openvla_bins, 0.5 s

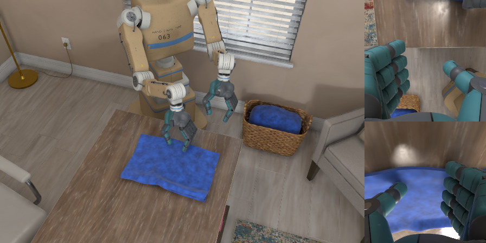R -19 99 1717, 4 88 47, 95 11 -30, 68, tips 0 -48 181, 43 45 183, 14 45 183, -14 45 183, -43 45 183. L 183 -47 1751, -7 87 48, -95 -21 23, 67, tips 0 47 181, 43 -45 184, 14 -45 184, -14 -45 184, -43 -45 184. Camera 2145, 0 -68 -73

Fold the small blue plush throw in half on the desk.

145 89 164 128 128 128 111 128 128 128 128 128 128 128 128 128 128 128 128 128 128 128 128 128 128 128 128 128 110 128 128 128 128 128 128 128 128 128 128 128 128 128 128 128
